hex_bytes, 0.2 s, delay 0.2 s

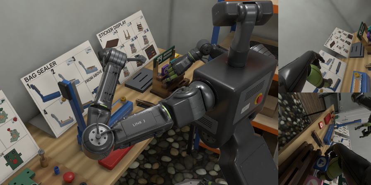R 165 834 1247, -49 78 39, -61 1 -79, 42, tips 15 8 124, 15 85 125, 6 44 69, -10 42 60, -22 40 54. L -115 646 1031, -18 91 37, 16 39 -91, 41, tips 15 -8 124, 14 -85 125, 6 -43 74, -10 -41 66, -21 -39 60. Base. Camera 946, 0 60 80, 100 0 0

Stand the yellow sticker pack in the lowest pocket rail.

7547E468082B8068389208008008008008008008007FE80C80080580E800800800800800800800800800924800800800800800800800800800800800800800800800800800800
